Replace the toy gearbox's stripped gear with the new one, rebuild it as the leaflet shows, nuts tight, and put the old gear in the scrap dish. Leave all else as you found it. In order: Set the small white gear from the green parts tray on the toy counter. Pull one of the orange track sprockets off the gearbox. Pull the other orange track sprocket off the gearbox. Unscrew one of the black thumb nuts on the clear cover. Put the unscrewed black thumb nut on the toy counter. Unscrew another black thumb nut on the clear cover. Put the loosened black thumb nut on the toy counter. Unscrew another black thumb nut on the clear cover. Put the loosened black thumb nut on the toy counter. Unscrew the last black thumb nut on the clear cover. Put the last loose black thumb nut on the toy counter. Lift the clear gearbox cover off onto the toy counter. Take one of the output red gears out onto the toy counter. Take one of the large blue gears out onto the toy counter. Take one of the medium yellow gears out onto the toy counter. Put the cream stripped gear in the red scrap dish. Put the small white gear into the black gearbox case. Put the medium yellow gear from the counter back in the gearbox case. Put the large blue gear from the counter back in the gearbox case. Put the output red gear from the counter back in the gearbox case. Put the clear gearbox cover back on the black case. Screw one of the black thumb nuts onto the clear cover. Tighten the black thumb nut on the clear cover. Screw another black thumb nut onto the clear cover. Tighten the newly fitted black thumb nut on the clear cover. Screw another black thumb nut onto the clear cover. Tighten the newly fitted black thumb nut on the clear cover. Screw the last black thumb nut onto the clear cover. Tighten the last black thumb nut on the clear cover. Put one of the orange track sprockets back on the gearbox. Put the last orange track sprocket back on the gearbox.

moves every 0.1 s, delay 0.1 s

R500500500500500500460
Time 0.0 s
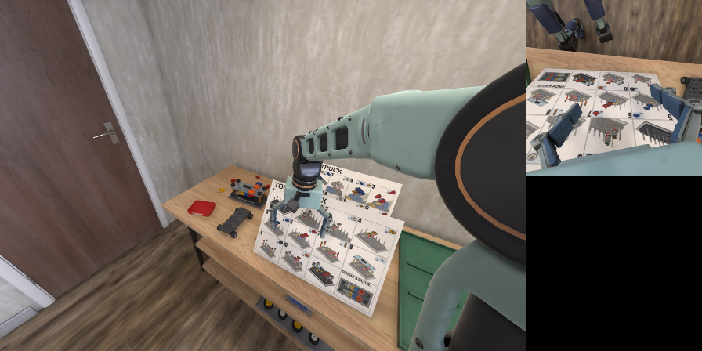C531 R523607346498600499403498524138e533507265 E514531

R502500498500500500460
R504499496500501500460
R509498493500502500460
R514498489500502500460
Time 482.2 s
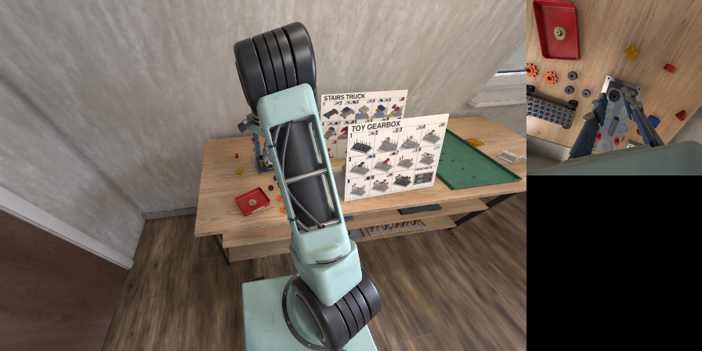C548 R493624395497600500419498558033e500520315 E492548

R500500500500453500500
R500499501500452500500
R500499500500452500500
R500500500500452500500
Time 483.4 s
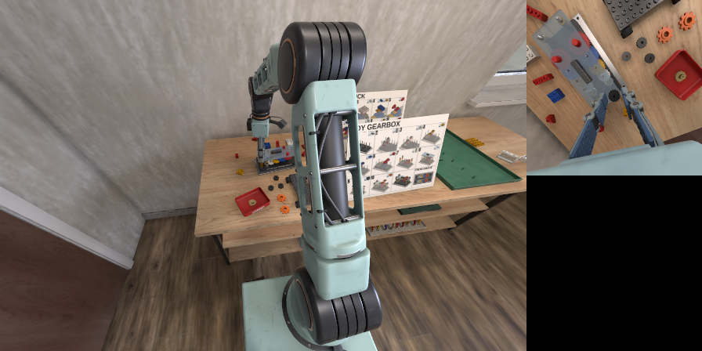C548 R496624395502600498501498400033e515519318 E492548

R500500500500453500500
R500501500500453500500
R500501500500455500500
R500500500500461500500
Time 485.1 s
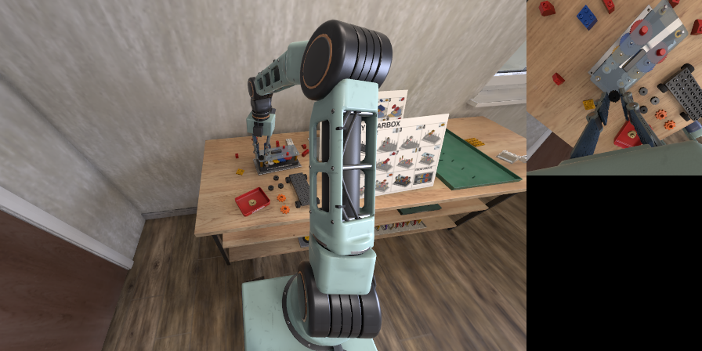C548 R496624396502600501596498473024e524520320 E492548

hold
hold
R500500500500504500500
R500500500500508500500
R500500500500511500500
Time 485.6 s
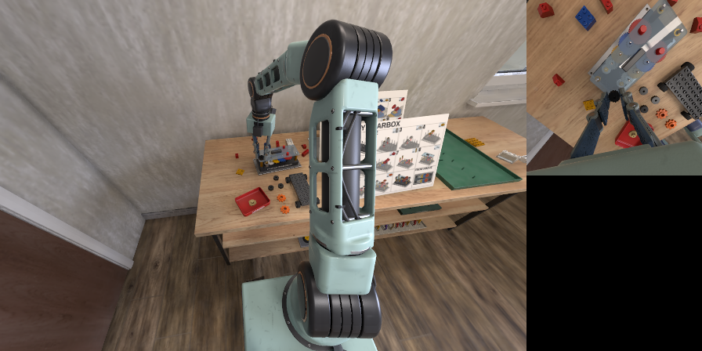C548 R496624396502600501595498470023e524520320 E492548

R500500500500514500500
R500500499500516500500
R500500499500515500500
R499500499500512500500
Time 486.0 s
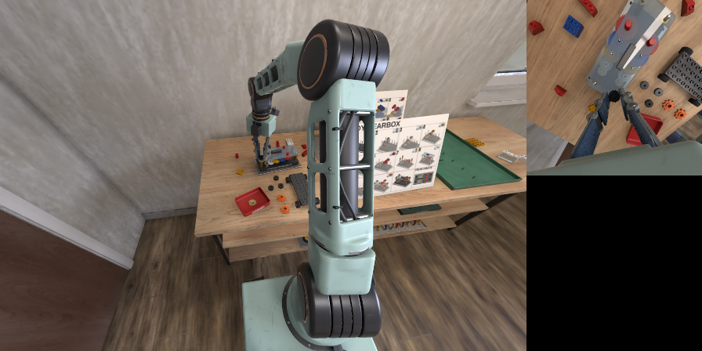C548 R496624396503600501587498451023e522519320 E492548

R499499499500509500500
R499499499500505500500
hold
hold
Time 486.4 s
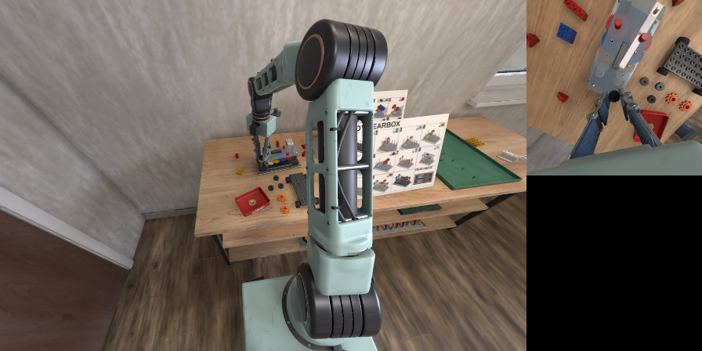C548 R496624396503600501581498442023e521519319 E492548

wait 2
R499500499500503500500
R499500499500507500500
R499500499500511500500
R499500499500514500500
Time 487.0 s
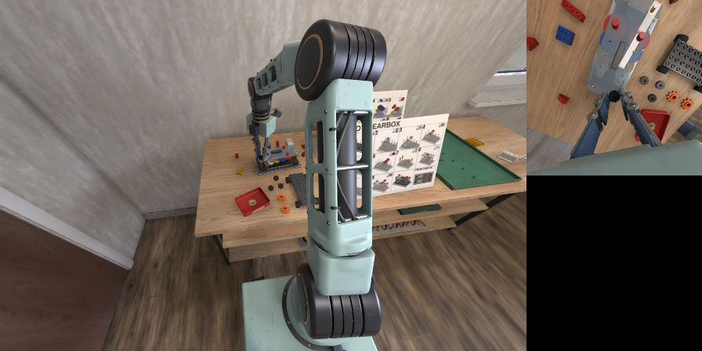C548 R496624396503600500578498438023e521519319 E492548

R499500499500516500500
R499500499500515501500
R499500500500512501500
R499500500500509500500
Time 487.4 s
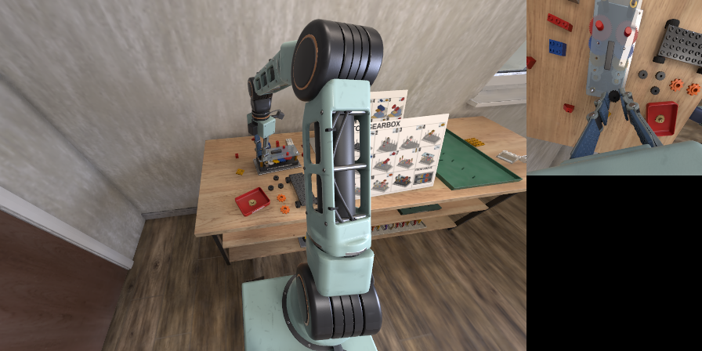C548 R496624395503600500564498423023e520519319 E492548

R499500500500505500500
hold
hold
hold
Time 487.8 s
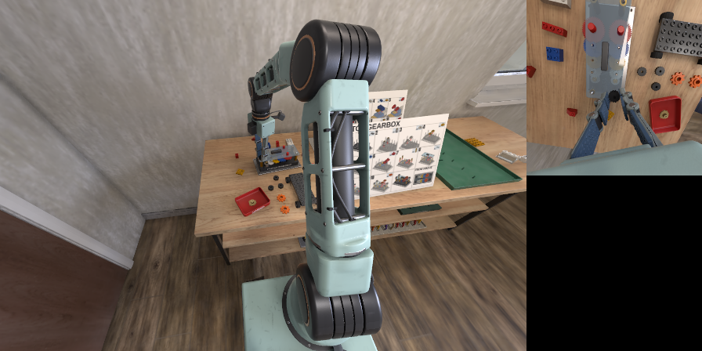C548 R496624395503600500557498418023e519519319 E492548

hold
R499500500500504500500
R499500500500508500500
R499500500500511500500
R499500500500514500500
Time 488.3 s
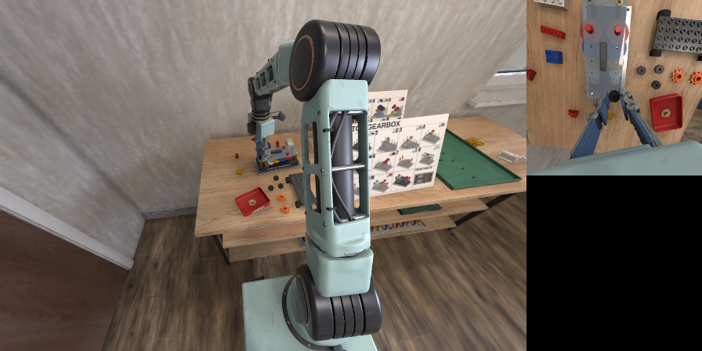C548 R496624395503600500552498415023e519519319 E492548

R499500500500516500500e493500498
R499500500500516500500
R499500500500512500500
R499500500500509501500
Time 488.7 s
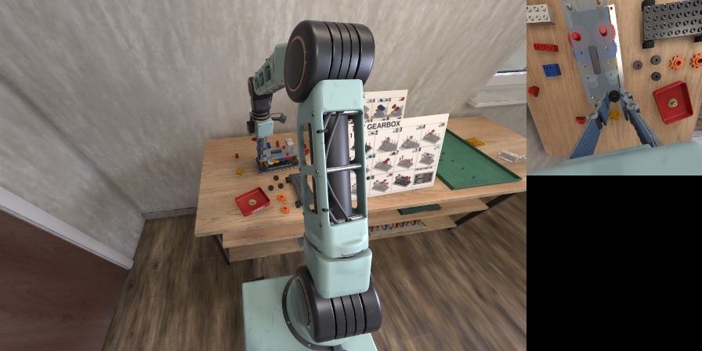C548 R496624395503600499533498406023e517519318 E492548

R499500500500506501500
hold
hold
hold
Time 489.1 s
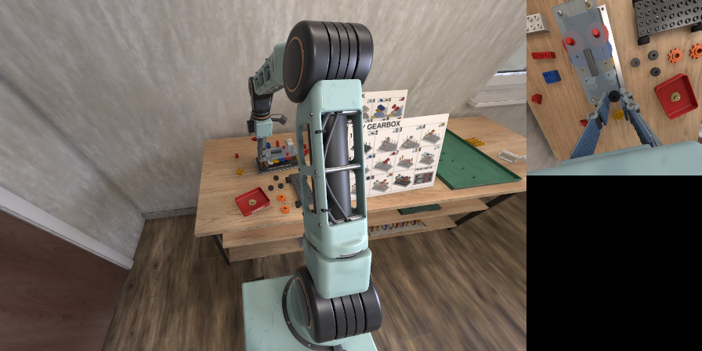C548 R496624395502600499525498403023e516519318 E492548

R499500500500500500500
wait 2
R499500500500503500500
R499500500500507500500
R499500500500511500500
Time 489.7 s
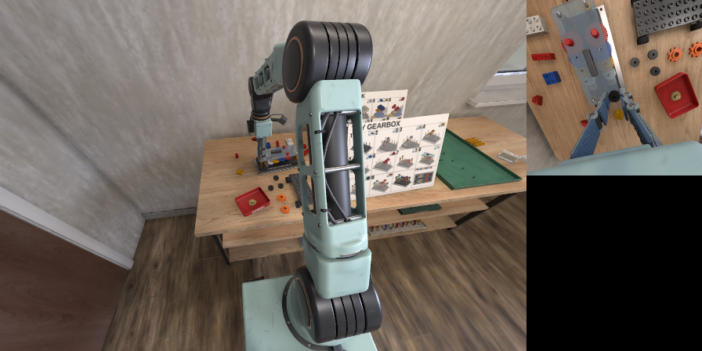C548 R496624395502600499522498402023e516519318 E492548

R499500500500514500500
R499500500500516500500
R499500500500516501500
R499500500500513501500
